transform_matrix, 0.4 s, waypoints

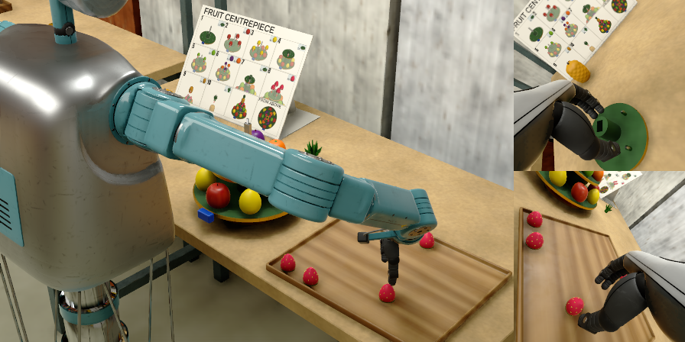R 369 -508 948, 0 -1 -100, 74 67 0, 56, tips 15 11 124, 21 82 125, 4 82 125. L 422 496 902, 0 0 -100, -99 14 0, 54, tips 15 -12 125, 21 -81 125, 4 -81 125. Base. Camera -697 -1176 1897, 62 60 -51, 69 -73 -2
right matrix: -0.668 0.744 0.001 0.369 0.744 0.668 -0.006 -0.508 -0.005 -0.003 -1.000 0.948; gripper: 0.056; thumb: 0.015 0.011 0.124; index: 0.021 0.082 0.125; middle: 0.004 0.082 0.125
left matrix: -0.138 -0.990 -0.003 0.422 -0.990 0.138 0.004 0.496 -0.004 0.003 -1.000 0.902; gripper: 0.054; thumb: 0.015 -0.012 0.125; index: 0.021 -0.081 0.125; middle: 0.004 -0.081 0.125
base: 0.000 0.000 0.000

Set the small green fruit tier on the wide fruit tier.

right matrix: -0.669 0.743 0.000 0.369 0.743 0.669 -0.007 -0.507 -0.005 -0.005 -1.000 0.948
left matrix: -0.138 -0.990 -0.003 0.422 -0.990 0.138 0.005 0.496 -0.004 0.003 -1.000 0.902; gripper: 0.046; thumb: 0.015 -0.017 0.125; index: 0.021 -0.076 0.125; middle: 0.004 -0.076 0.125
